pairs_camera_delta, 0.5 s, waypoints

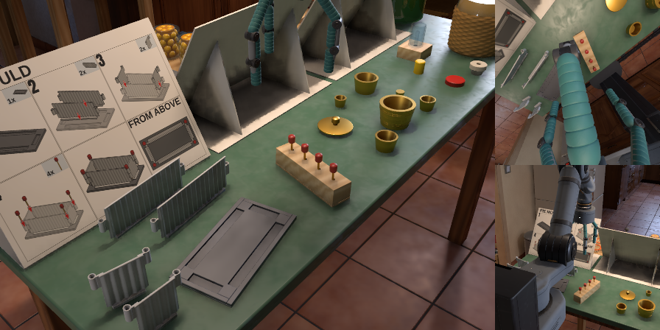R 61 -159 858, 2 81 58, 66 -45 60, 128. Base. Camera 614, -2 -81 -58

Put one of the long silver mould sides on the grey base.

base forward=+0 left=+22 turn_left=+0.0
